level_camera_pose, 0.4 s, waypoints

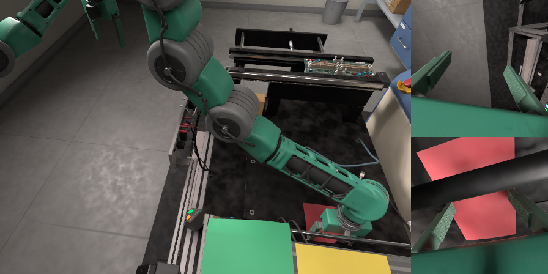R 380 797 301, 0 100 0, -99 0 13, 104. L -339 456 879, 2 100 2, 87 -1 -50, 104. Base. Camera 1411, 0 74 67, 100 0 0
R595699325500600500401500513104 L415614470502600502587499450104 B500500500

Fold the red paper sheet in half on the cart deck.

R594699326500600500401500513104
